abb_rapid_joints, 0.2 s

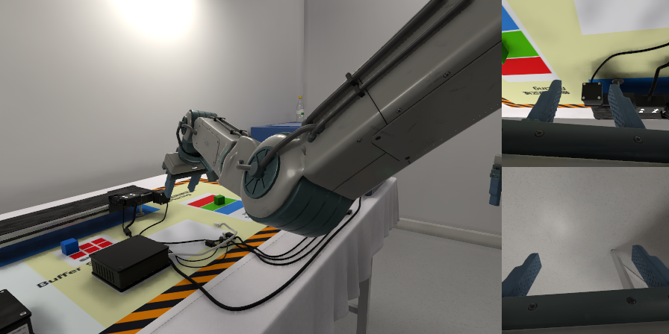R joints 25 0 89 0 -114 0, 599 -239 30, 0 0 -100, 0 100 0, 110. L joints 35 33 62 16 -64 18, 736 633 83, 52 32 -79, -52 85 0, 56. Torso joints 726. Camera -12 560 289, 97 -15 -20, -16 -99 -3
T_ROB_R: MoveAbsJ [24.8,0.0,89.4,-0.1,-114.1,0.0], vmax, fine, tool0;
T_ROB_R: g_MoveTo 110.0;
T_ROB_L: MoveAbsJ [34.7,33.1,62.0,16.2,-64.3,18.0], vmax, fine, tool0;
T_ROB_L: g_MoveTo 56.2;
Set_torso [725.8];

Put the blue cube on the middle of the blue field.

T_ROB_L: MoveAbsJ [29.8,40.5,64.5,23.3,-64.2,19.4], vmax, fine, tool0;
